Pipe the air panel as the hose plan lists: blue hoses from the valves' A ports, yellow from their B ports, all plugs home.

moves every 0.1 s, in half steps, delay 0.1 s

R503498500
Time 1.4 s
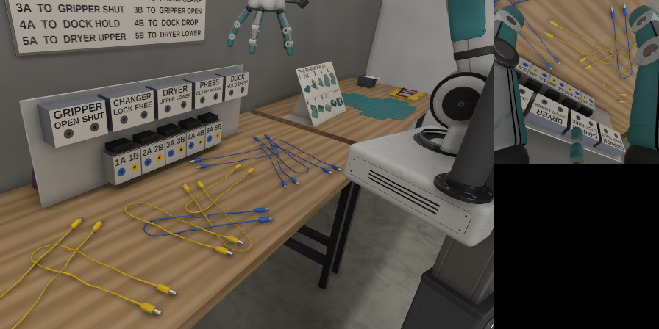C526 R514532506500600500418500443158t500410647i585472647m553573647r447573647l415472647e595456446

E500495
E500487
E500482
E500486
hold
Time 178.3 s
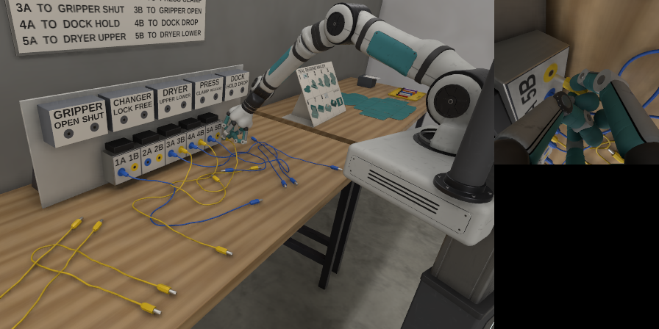C526 R491630572453587514515524404030t500529599i506493643m516522608r490508646l514505619e569514497

R492498506498500499500
R493498505
R497498503
hold
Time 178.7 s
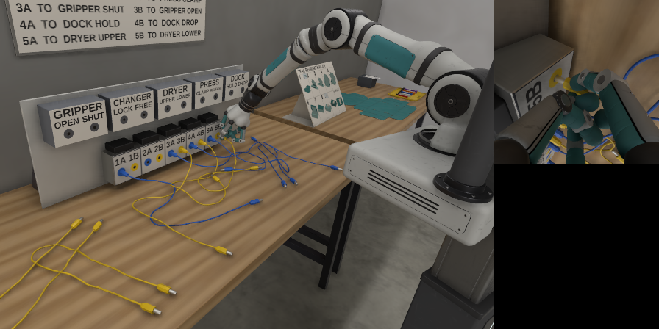C526 R490630573454587514515523404030t500529599i506493643m516522608r490508646l514505619e568516497

hold
hold
Ri485510487r514486487
Ri484510486
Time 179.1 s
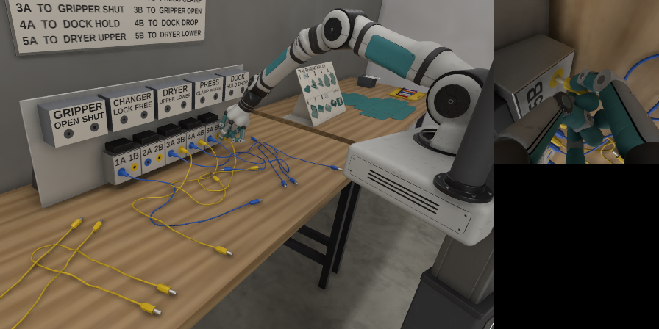C526 R490630573453587514515523404030t500529599i506493643m516522608r490508646l514505619e568516497

hold
hold
hold
hold
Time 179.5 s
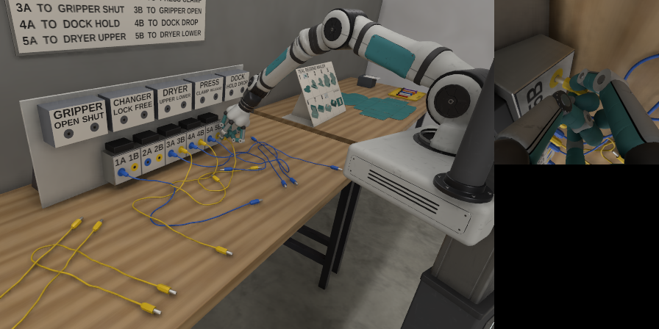C526 R490630573453587514515523404030t500528599i506493643m516522608r490508645l514505618e568516497

hold
hold
hold
R492494506
R484492515
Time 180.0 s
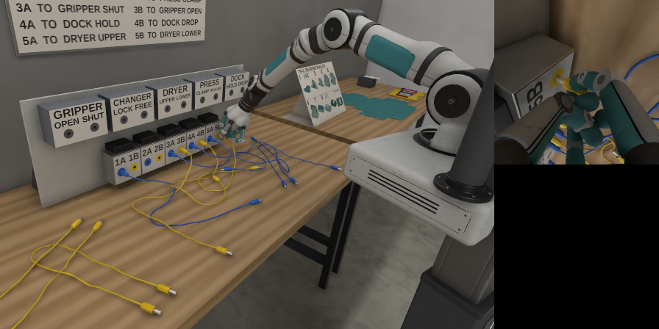C526 R489630573453587514515523404030t500529599i506494643m516522608r491509645l514505619e568517497

R485494514
R492498506
hold
hold
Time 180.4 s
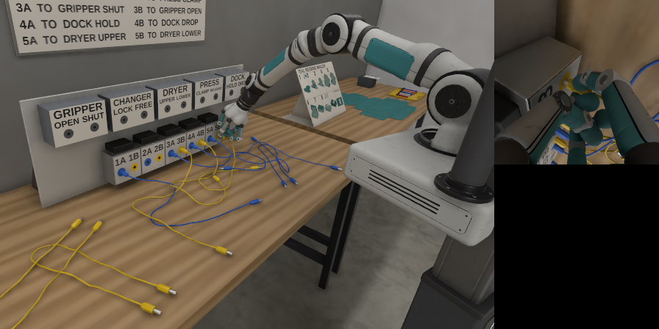C526 R487630574454588513515523404030t500528599i508495644m516522608r493511645l514505618e568519497

R500502500
R505502497
R505502497
hold
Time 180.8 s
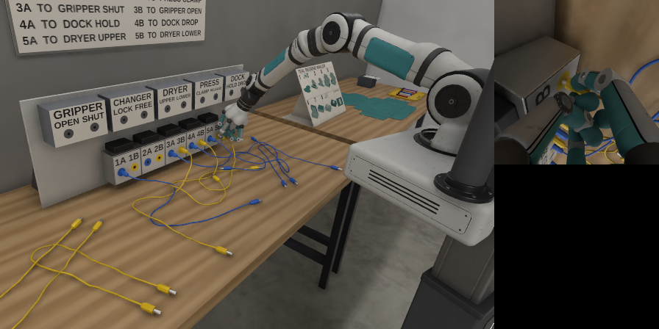C526 R488630574454587514515523404030t500529598i506493643m516522608r492509645l514505619e568518497

hold
Ri500502497r501499497
Ri509497500r494508500
Ri509497500
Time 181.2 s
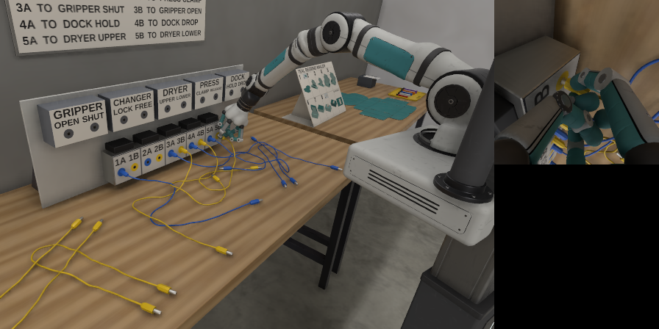C526 R488630574453587514515523404031t500529599i508493642m516522608r490510644l514505618e568518497

Ri509497500r494508499
Ri511498502r496506500
Ri506501503r500502502
Ri503503504r502500503
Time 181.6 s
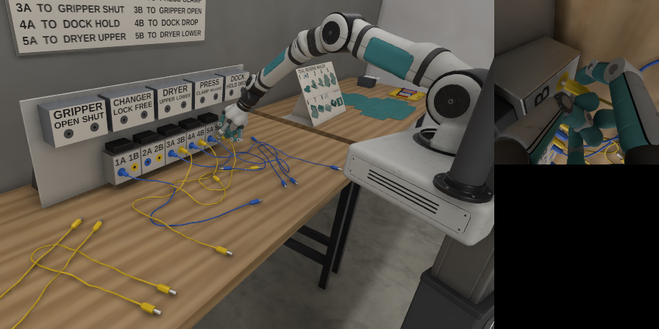C526 R488630574453587514515523404037t500529598i520490644m516522608r485519645l514505619e568518497

Rr503498502
hold
Ri499501501
Ri499501500
hold
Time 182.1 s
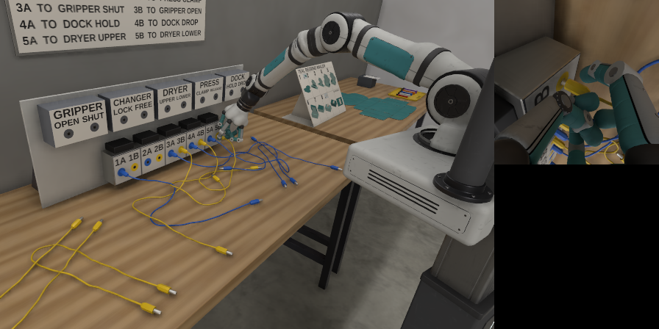C526 R488630574453587514515523404035t500528599i520493647m516522608r487517646l514505618e568518497

R504498498
R511498491503498503500
R520500483503498505500
R523500480505498507500
R520500483503496505500
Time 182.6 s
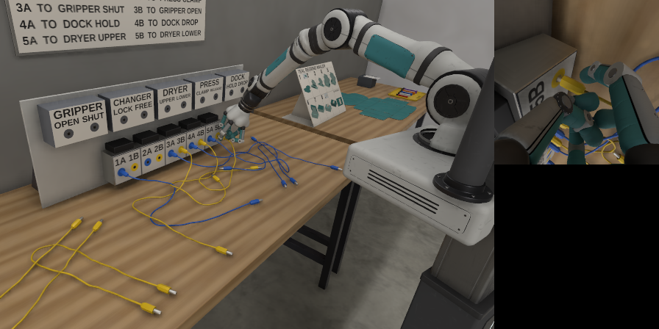C526 R490631572451586515515526405035t500529598i519493646m516522608r488517646l514505619e569514497

R513500490
R507498498502500501500
hold
hold
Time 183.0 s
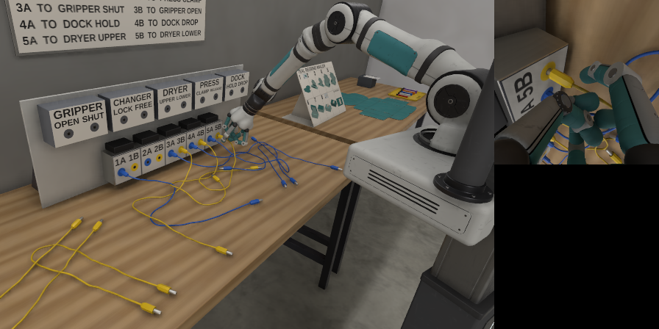C526 R492631570449585516516528405035t500529599i519493646m516522608r488517646l514505618e570512496

Ri491503500r506492500
Ri487505496r508489496
Ri486505495r509488495
Ri484505492r510487492
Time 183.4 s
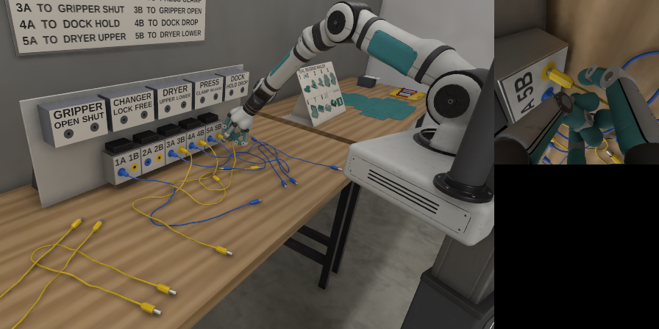C526 R492631570449585516516528405029t500529598i511496645m516522608r493509645l514505619e570512496

hold
hold
hold
hold
hold
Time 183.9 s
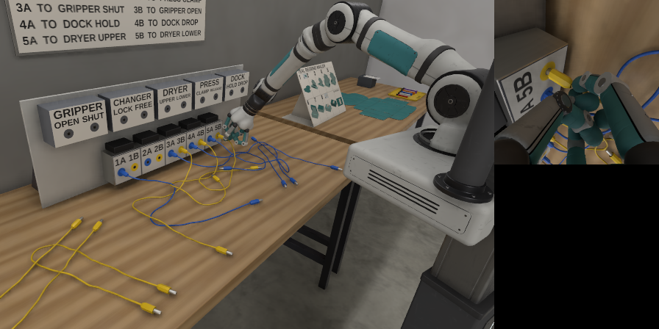C526 R492631570449585516516527405026t500529599i506497644m516522608r495505644l514505618e570512496

R495498506
R488496511
R485494511i491503494
R484492513i486503491r506489493
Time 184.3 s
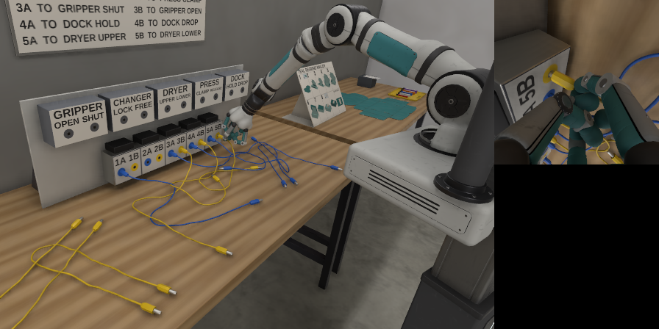C526 R491631571450585516516527405027t500529598i508500644m516522608r498508644l514505619e569514497

R480494514i481502487r507483488
R479492516r505482488
R479490516r505481488
R480490517
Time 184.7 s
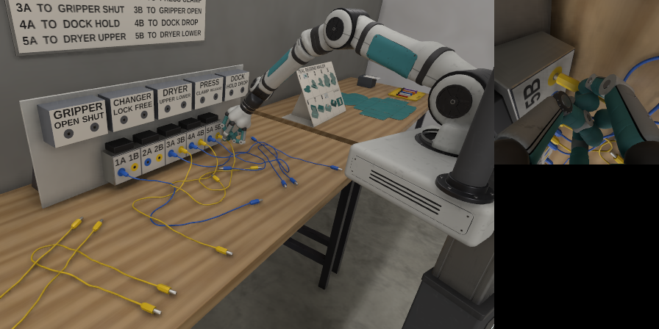C526 R490630572450585515517526405028t500529599i510504644m516522608r501510644l514505618e569516497

R484494515
R488498511
R488498511
R488498508
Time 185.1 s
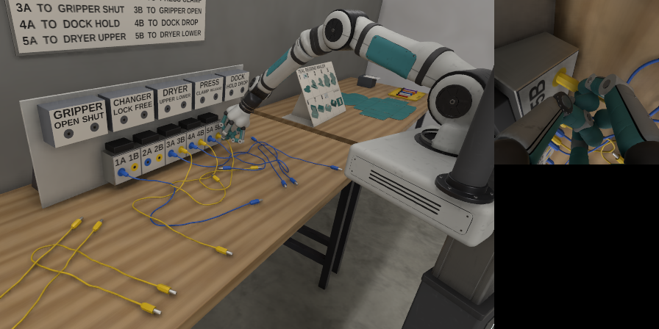C526 R489630573450585515517526405028t500529598i509504644m516522608r500510644l514505619e569517497

R495498503
R503500497
R508500494
R510498495
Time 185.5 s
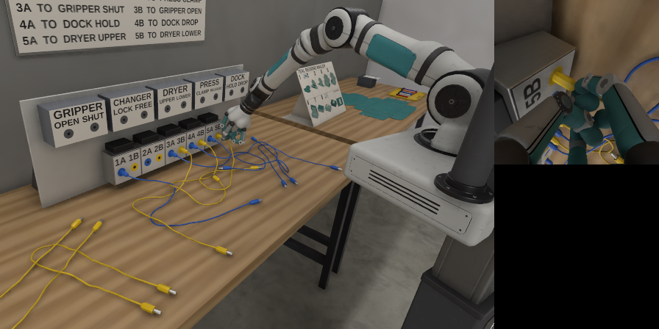C526 R490631571450585515516527405025t500529599i506499643m516522608r497505643l514505619e569515497

R505496497
R504496498
hold
hold
